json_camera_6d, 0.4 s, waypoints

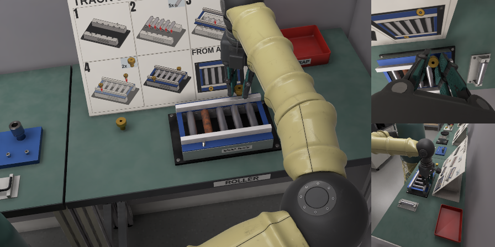R 129 -91 1094, 7 66 75, 96 17 -23, 22. Camera 1700, -7 -66 -74
{"arm": {"position": [0.129, -0.091, 1.094], "rotation": [0.278, -0.731, 0.623, 0.958, 0.166, -0.233], "gripper": 0.022}}

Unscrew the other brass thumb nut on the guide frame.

{"arm": {"position": [0.128, -0.093, 1.093], "rotation": [0.278, -0.731, 0.623, 0.958, 0.166, -0.233], "gripper": 0.000}}
